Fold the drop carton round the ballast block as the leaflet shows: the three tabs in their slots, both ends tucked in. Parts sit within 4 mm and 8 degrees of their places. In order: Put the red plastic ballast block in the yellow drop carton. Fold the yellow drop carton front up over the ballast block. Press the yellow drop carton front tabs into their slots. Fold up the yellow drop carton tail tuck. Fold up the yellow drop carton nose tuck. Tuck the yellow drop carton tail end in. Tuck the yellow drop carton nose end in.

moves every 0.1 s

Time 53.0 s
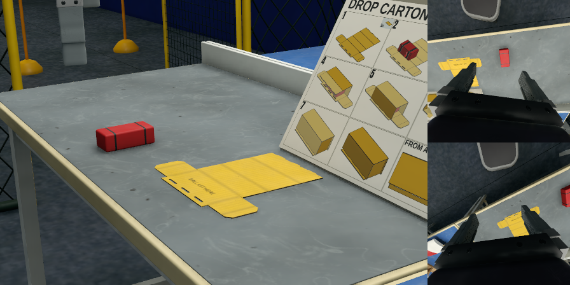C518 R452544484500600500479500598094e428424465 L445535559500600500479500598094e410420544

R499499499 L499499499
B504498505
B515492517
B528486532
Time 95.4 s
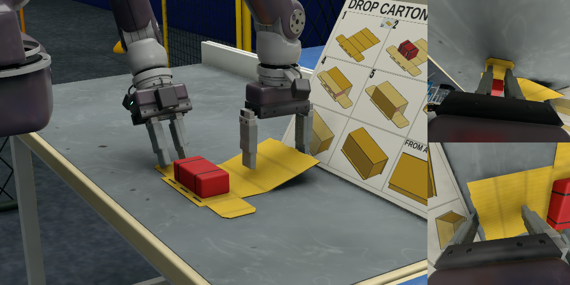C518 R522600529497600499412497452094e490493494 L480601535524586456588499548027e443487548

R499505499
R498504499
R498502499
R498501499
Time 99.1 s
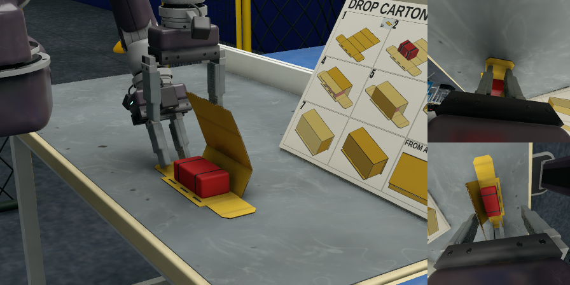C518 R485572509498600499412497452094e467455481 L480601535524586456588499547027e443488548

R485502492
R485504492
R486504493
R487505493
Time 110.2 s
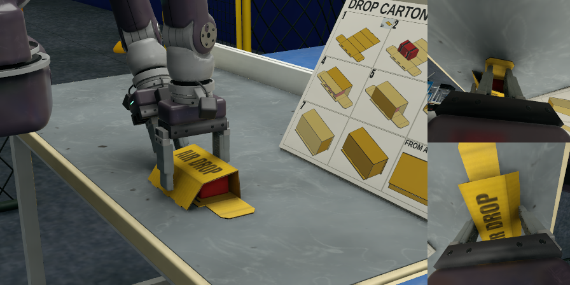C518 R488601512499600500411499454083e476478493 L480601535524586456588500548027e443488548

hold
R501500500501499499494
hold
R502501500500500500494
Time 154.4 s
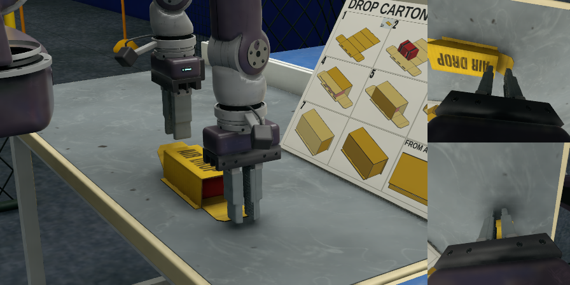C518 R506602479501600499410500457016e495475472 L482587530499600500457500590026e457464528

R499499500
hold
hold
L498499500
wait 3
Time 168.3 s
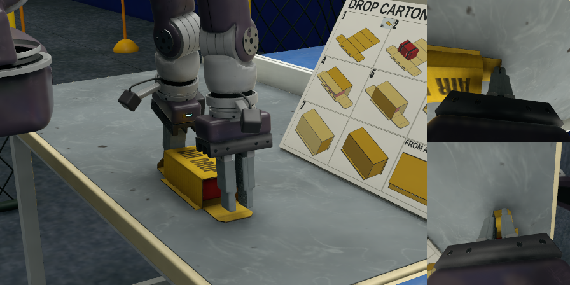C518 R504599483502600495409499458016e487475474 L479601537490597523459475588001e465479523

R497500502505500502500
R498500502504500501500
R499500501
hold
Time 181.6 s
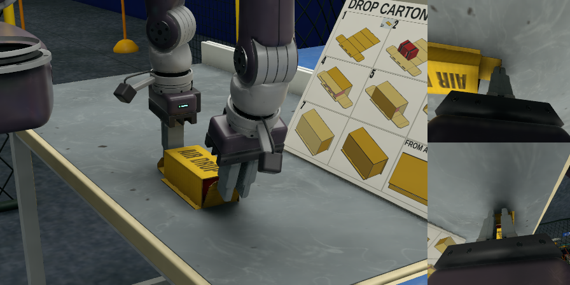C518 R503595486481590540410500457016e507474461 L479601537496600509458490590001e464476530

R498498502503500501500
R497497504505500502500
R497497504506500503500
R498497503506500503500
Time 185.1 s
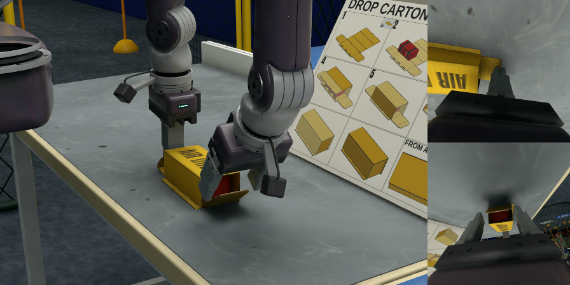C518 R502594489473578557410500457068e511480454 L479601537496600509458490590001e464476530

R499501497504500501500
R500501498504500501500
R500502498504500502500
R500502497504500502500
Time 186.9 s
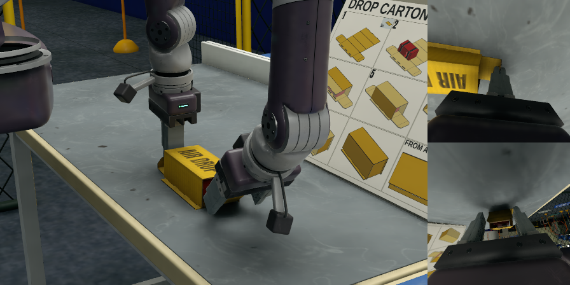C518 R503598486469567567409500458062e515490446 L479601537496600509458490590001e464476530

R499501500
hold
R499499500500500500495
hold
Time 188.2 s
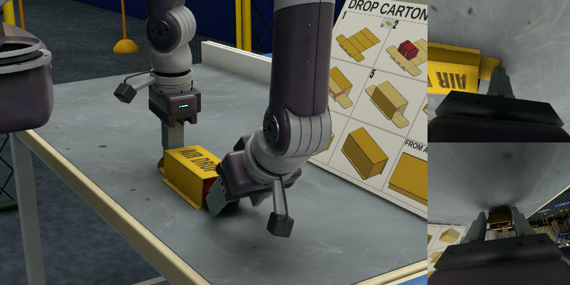C518 R503598486468567567409500458055e516491446 L479601537496600509458490590001e464476530

R499499500495500497500
R499499500493500496500
R500500500492500496500
R500500499490500495500 L498500500499500500500
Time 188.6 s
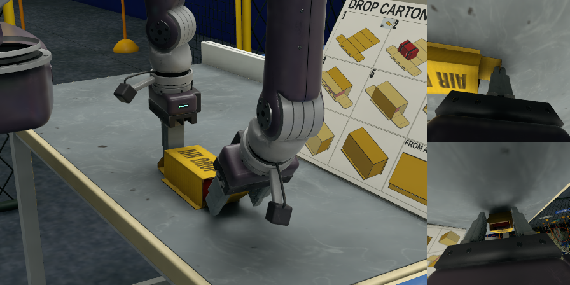C518 R503598486471573562409500458055e514486449 L479601537496600509458490590001e464476530

R500501499488500494500
R500501499486500493500
R500501499485500493500 L498499500500500500500
R500501500485500493500
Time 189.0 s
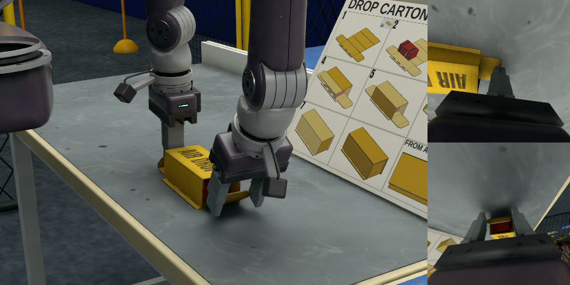C518 R503599485478586547409500458055e510479458 L479601537496600508458491590001e464476530

R500501500486500493500 L498500500
R500501500487500494500
R499501500487499494500
R499501500486499493500
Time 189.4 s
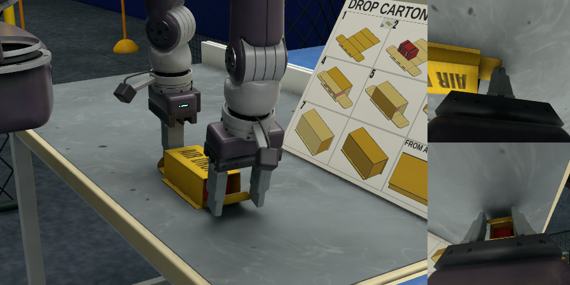C518 R504599484489596524409500458055e504475467 L479601537496600509457491590001e464476530

R499501500486499493500
R499501500487499493500
R499501500487499494500
R499501500486499494500
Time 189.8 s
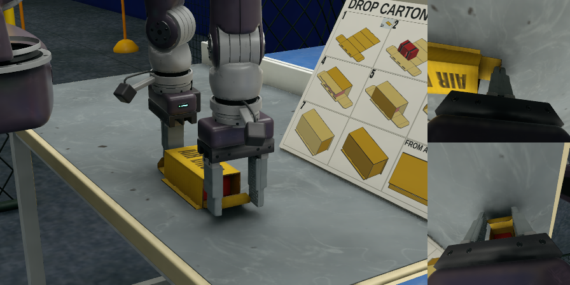C518 R504600484499600503409500458055e498473478 L479601537496600509457491590001e464476530

R498501500487499494500
R498502499488499494500
R498501499488499494500
R498501500488499495500
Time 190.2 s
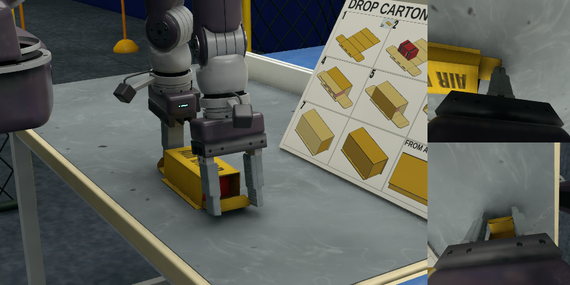C518 R504601484508598483409500458055e491475486 L479601537496600509458491590001e464476530

R499501500490499495500
R499501500493499496500
R499501501495499497500
hold
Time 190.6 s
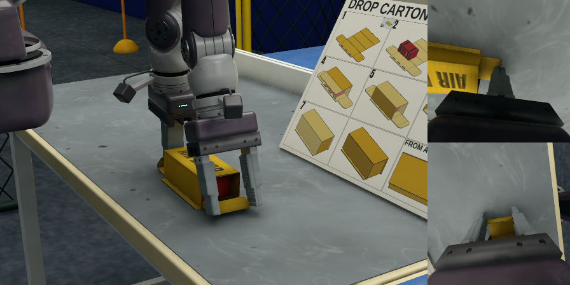C518 R503601484514595471409500458055e487478492 L479601537496600508458491590001e464476530

hold
R499500501500499500500
hold
hold
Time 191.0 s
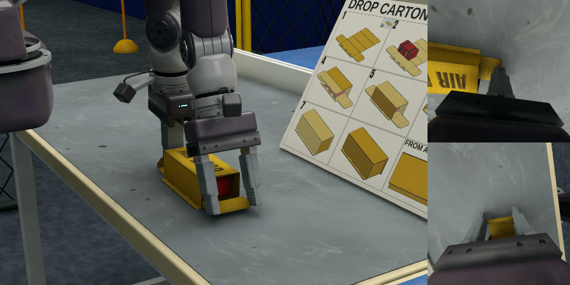C518 R503601484514594470409500458055e487478492 L479601537496600509458491590001e464476530

hold
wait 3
R499499500500500500500
hold
hold
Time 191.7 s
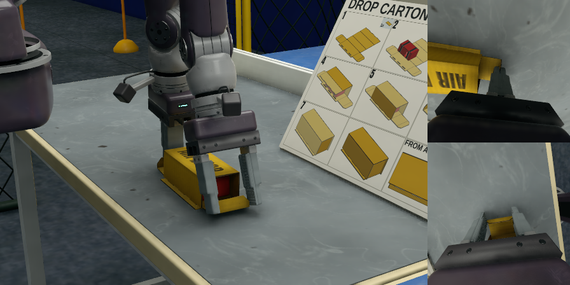C518 R503600484514594469409500458055e486478492 L479601537496600508458491590001e464476530

hold
R499499499
hold
hold
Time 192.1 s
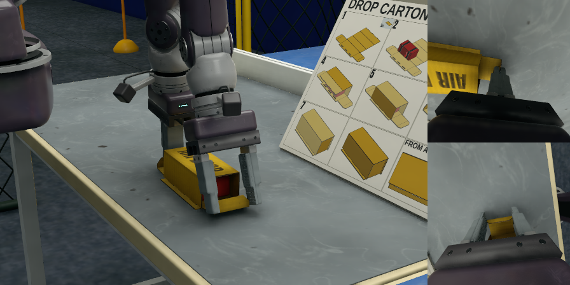C518 R503600484514594470409500458055e487478492 L479601537496600508458491590001e464476530

hold
R499500500500500500514 L499499499500500500517
R500501500
R501502500501499500500
R500501499501499500487 L498499500
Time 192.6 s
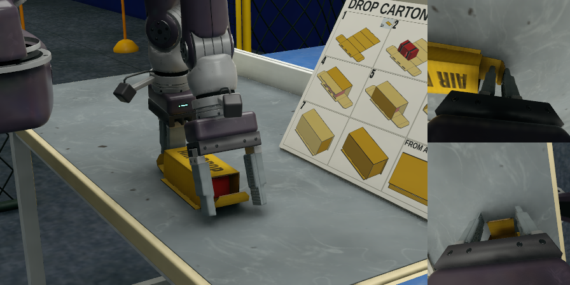C518 R504601484514594470409500458069e487478492 L479601537496600508458491590018e464476530

hold
R499499500
R499499500500500500510 L499499499500500500510
R500499500
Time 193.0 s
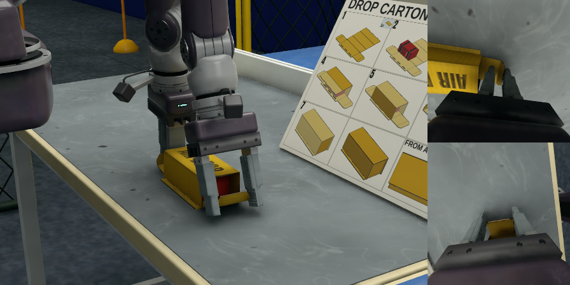C518 R504601484514595470409500458057e487478492 L478601537496600508458491590021e464476530

R500499500500500500504 L499498500
L499495500
L499492500499501499500
R499499499 L499490499499503499500
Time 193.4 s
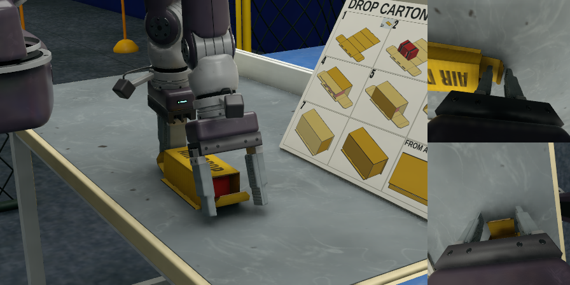C518 R504601484514595470409500458071e487478492 L478599537497600508458492591028e463474530

R499498498502500500500 L500488498498504500505
R499498497503500501500 L499487498498505500500
R500498497504499502503 L499487499498506499497
R501497497505499502500 L499489499498506499500
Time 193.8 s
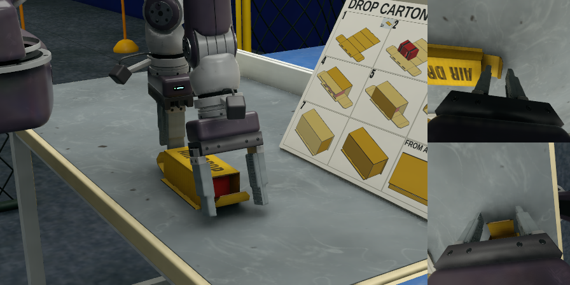C518 R504600483512596474410500457074e488477490 L479594536498600505466495594030e461469531

R501497496505500502495 L500492499498506500500
R501497495505500502500 L500495500498507500500
R502497496506500502500 L499497501499508500500
R501497496506500503500 L498499502499510500500
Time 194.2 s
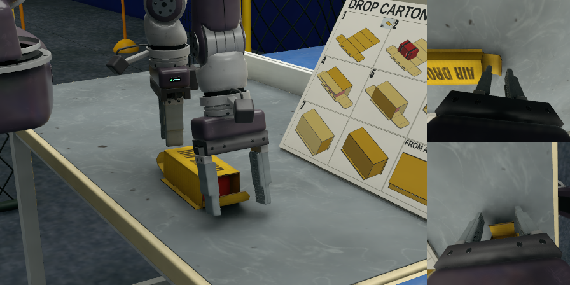C518 R505599482509598482410501457069e491474485 L479591537499600503476497597030e460467532

R500497497505500502496 L498499502499512500497
R499498498504500502500 L497498503499513500507
R499498497503500502491 L497498504499514500506
R499497497503500501500 L497498504500515500500
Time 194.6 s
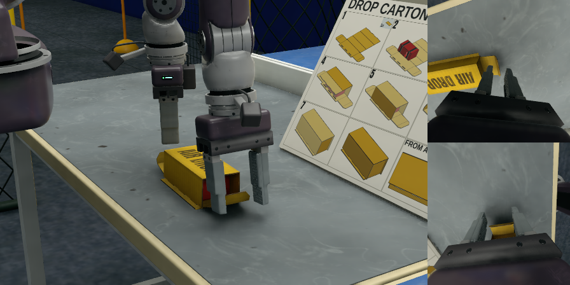C518 R505598481505599488410500457056e494472481 L478591538499600501496499600025e460466534

R500497499504500501490 L497498504500516500500
R499497498504500501500 L497498503499516500500
R499498498503500502491 L498499503499517500497
R499498498503500502500 L498499503500517499500
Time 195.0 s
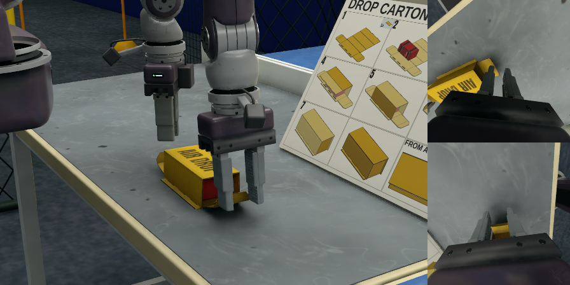C518 R506597480503600494410500457037e495471478 L477591540499600500521500598022e459466535

R499498499503500501494 L498499503500516499500
R499497500502500500500 L498499503500515500500
R499498499502500501496 L498499502500514500500
L498500501500514500500
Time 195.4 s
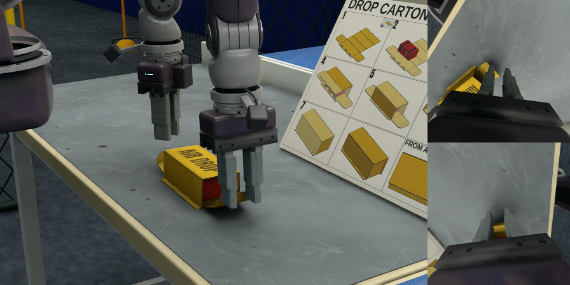C518 R506597480502600497410501457026e496470476 L477590541500600500541500591022e459466536

L499500501500513500497
R498499500501500500500 L499501501500513500507
R498499501501500500495 L498501501500513500500
R498499500501500500500 L498501500500512500500
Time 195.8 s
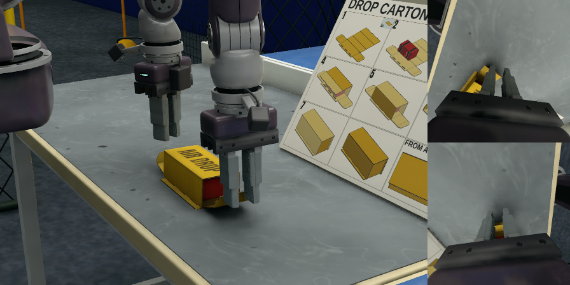C518 R506596480501600499410501457022e497470476 L476591541500600500561500579019e459466537

L499501500500512500500
R499499499501500500500 L499501500500512500500
R499499500501500500496 L499502500500512500503
L499503500500512500500
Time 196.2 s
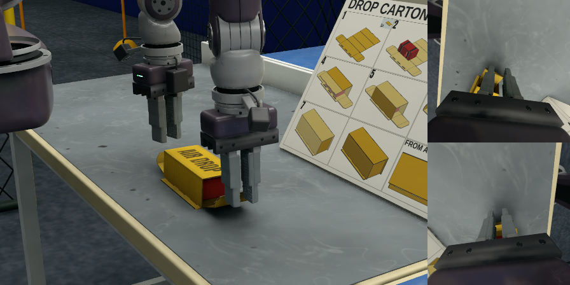C518 R506596480501600500410501457018e497470475 L476592541500600500575500567022e459467537

L499504501500512500495
R498499500 L499504501500512500500
R498499500501500501500 L499503500500512500500
R498499500 L499503500500512499500
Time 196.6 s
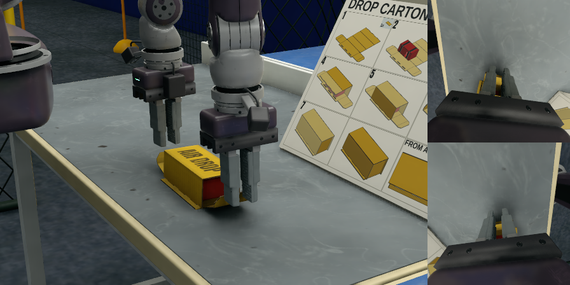C518 R506596481501600501410501457018e497469475 L476594542499600500586501552017e460469538

R498499500500500500503 L499503500500511499500
L499502500500506500500
R498500499500500500496 L499500500500502500500
R499500499
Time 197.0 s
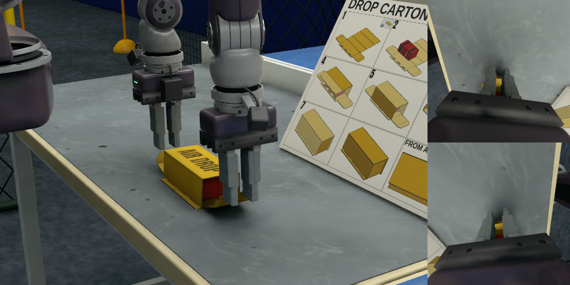C518 R505596481500600501410501457017e497469475 L476595542500600500591500542017e461470538

hold
hold
hold
R498500499 L499502500
R498501499 L500504499
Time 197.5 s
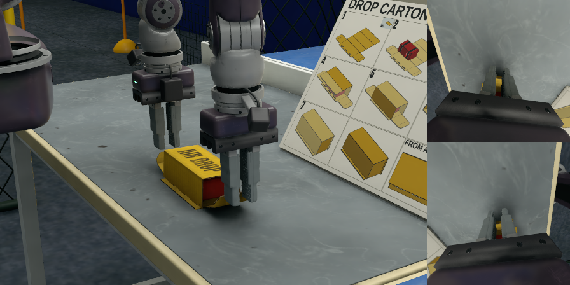C518 R506596481500600501410501457017e497469475 L476596542500600500591500542017e461470538

R498501499499501500500 L500505499
R497501499 L499504499
R497501500 L499503499
hold
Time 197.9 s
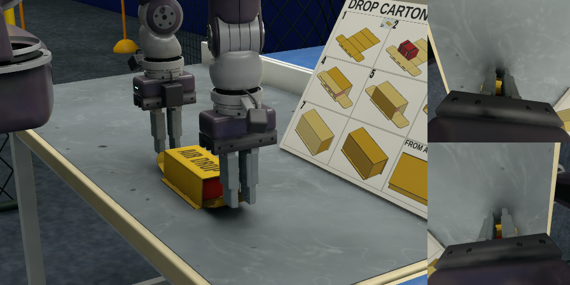C518 R505597481500600500409500458017e497470476 L476598542500600500591500542017e462472538

R498500501 L499500499
R497500502 L499499498
R497499502 L500500498
R497499502 L501500497
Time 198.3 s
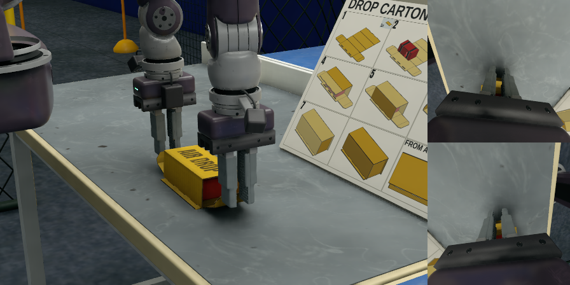C518 R505597482500600500409500458017e497470477 L476598541500600500591500542017e462472538

R497500503 L501500496
R497500503 L500500496
R497499502 L500499497501500500500
R497499502 L501499497
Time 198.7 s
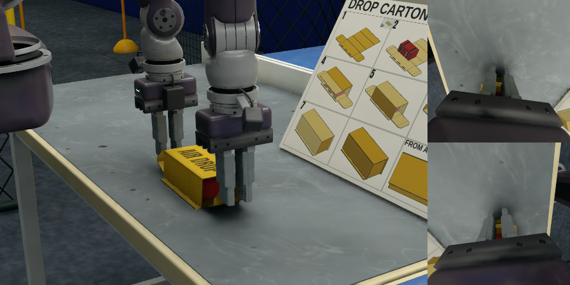C518 R504597483500600500409500457017e496470478 L477598540500600500591500542017e462472536

R497499502499500500500 L501499497501500500500
R497500502498500499500 L500498497501501501500
R498499503 L500498497501500501500
R497498502 L500498497501500500500
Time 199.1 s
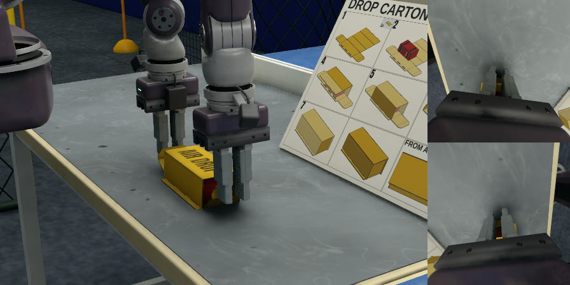C518 R503597484501600498410500457017e494470479 L478598539499600502591500542017e462472535

R497498502499500500500 L500499496501500500500
R498499502 L501499496501500500500
R498499502499500500500 L501499496501500500500
R498499502498500500500 L501498496502500501500
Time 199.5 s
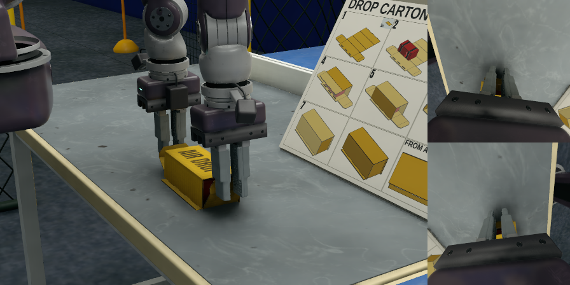C518 R503596485502600497410500457017e493469481 L478597538498600504591500542017e462472533

R498499502 L501497496
R498498502498500499500 L501497496501500500500
R498498502 L500497496501500500500
R498498502 L499497497
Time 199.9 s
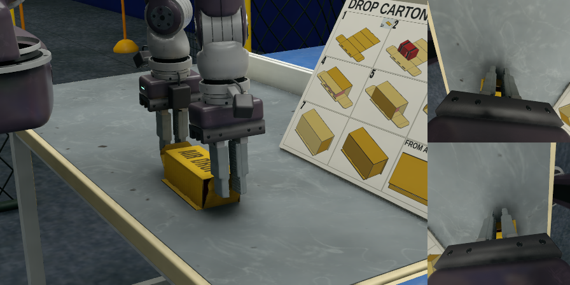C518 R502595486503600494409500457017e491469483 L479596536497600506591500542017e462471530

R498498502 L499498497501500500500
R498498502 L500498497
R498498502 L500498497
R498498501 L500498497
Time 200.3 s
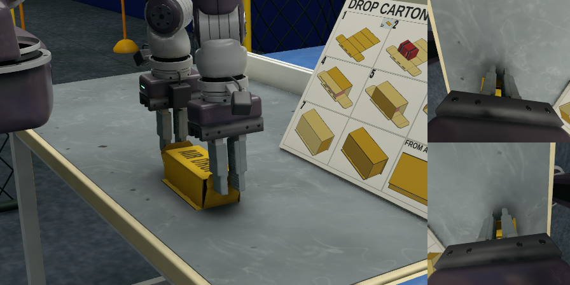C518 R502595487503600494410500457017e491469483 L479595535497600507591500542017e462471529

R498498502 L500498497
R498498502 L500498498
hold
L499499499
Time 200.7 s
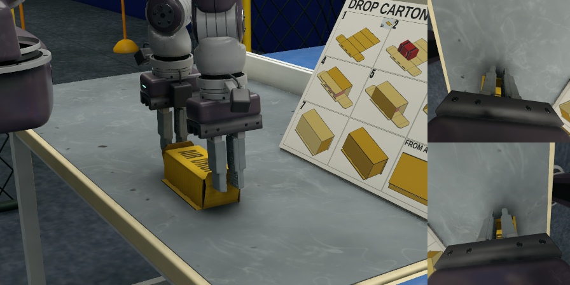C518 R501594488503600494410500457017e490468484 L480595534497600507591500542017e462470528

hold
hold
R499498499499501500500 L499498500500500501500
R499496499498501499500 L499496500501500501500
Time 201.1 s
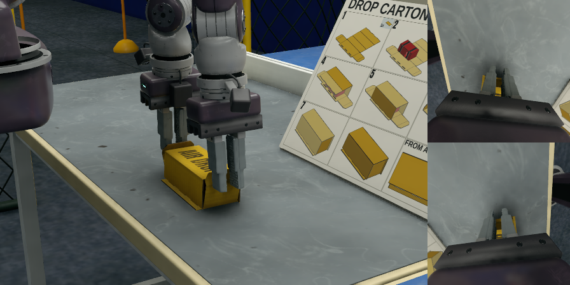C518 R502594488503600493409500458017e490468484 L480594534496600507591500542017e462470528

R499496499498500499500 L499496500
R499497498 L499496500501500500500
R499497498499500499500 L499496500501500501500
R499497498 L499497499501501501500
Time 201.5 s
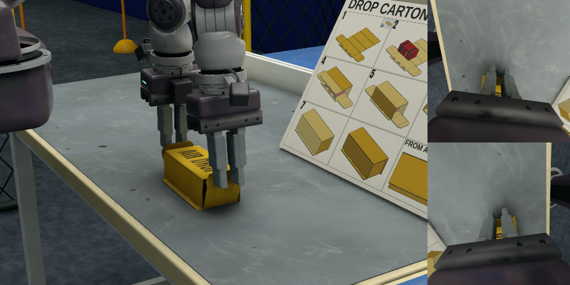C518 R502592488504600491409500458017e489467484 L480593534495600508591501542017e461469527

R499497499499500500500 L499497499501501500500
R499497500499500500500 L500497499501500500500
R498498500499500499500 L499497498
R498498500 L499498498501500500500
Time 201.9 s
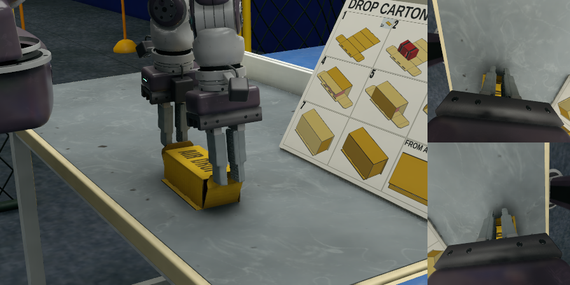C518 R502591488505599490409500458017e488466484 L480592534495599510591500542017e461468526

R498498500499500500500 L499498499
R499498500 L500497499
hold
R499499500 L499499499
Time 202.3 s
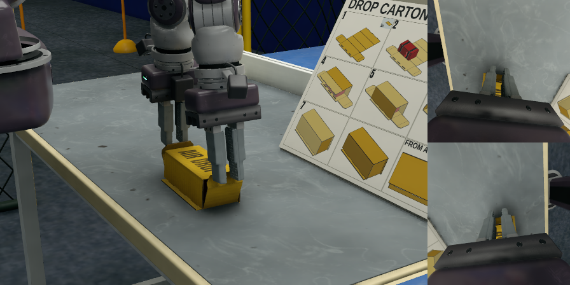C518 R502591488505599489409500458017e487466484 L480591534495599510591500542017e461468526

hold
hold
hold
R499500500 L499500499501500501500
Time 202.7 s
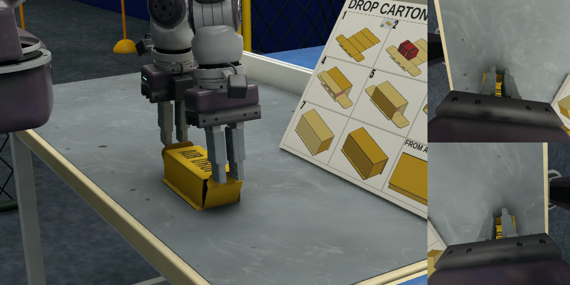C518 R502591488505599489409500458017e487466484 L480591534495599510591500542017e461468526

R499500501 L500500498
hold
R499501500 L500500499
hold
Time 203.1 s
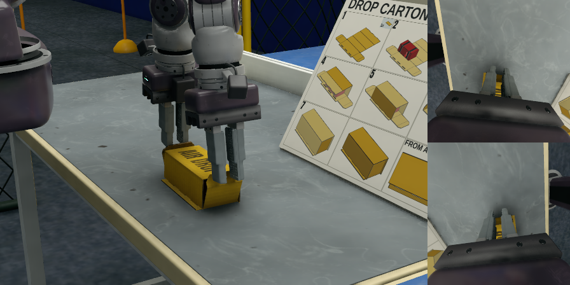C518 R502591488505599489409500458017e487466485 L480591533494599511591501542017e461468525

R499501500 L499501500
R499501500 L499501500
R498501499501499500500 L499501500
R499501499 L499501500499499499500
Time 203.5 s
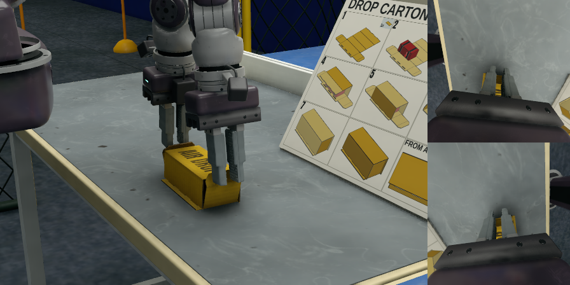C518 R501592488505599489410500457017e488467485 L480592533494599511591501542017e461469525

R499501499502500500500 L499501500
R499502499 L499501501498500499500
R499501499502500501500 L498501501
R499501500502500501500 L498501500498500499500
